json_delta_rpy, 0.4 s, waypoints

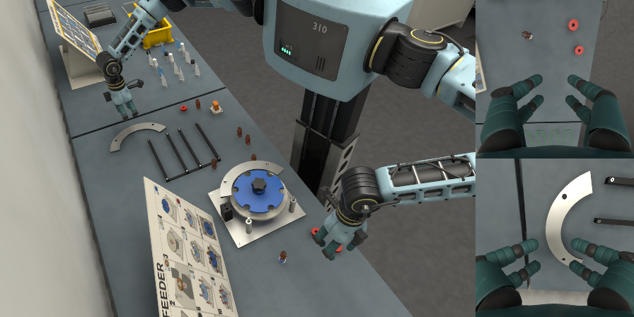R 381 -560 930, -1 0 -100, 23 97 0, 40, tips 19 -28 112, 19 28 113, -19 29 113, -19 -29 113. L 339 306 1032, 0 0 -100, -94 34 0, 36, tips 18 26 131, 19 -26 131, -19 -26 131, -19 26 131. Base. Camera 742 397 1753, -45 -47 -76, -70 71 -2

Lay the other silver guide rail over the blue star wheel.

{"right": {"position": {"x": 0.2, "y": -1.6, "z": -85.7}, "rotation": {"roll": -0.3, "pitch": -0.6, "yaw": 1.6}, "grip": 0.35, "thumb": {"thumb_x": 0.0, "thumb_y": -0.8, "thumb_z": -0.1}, "index": {"index_x": 0.0, "index_y": -0.3, "index_z": -0.4}, "middle": {"middle_x": 0.0, "middle_y": -0.5, "middle_z": -0.4}, "ring": {"ring_x": 0.0, "ring_y": 0.4, "ring_z": -0.6}}, "left": {"position": {"x": 0.0, "y": 0.1, "z": -0.1}, "rotation": {"roll": 0.0, "pitch": 0.1, "yaw": 0.0}, "index": {"index_x": 0.0, "index_y": 0.3, "index_z": -0.1}, "middle": {"middle_x": 0.0, "middle_y": -0.4, "middle_z": 0.1}, "ring": {"ring_x": 0.0, "ring_y": -0.1, "ring_z": -0.3}}, "base": {"forward": 0.1, "left": 0.0, "turn_left": 0.0}}
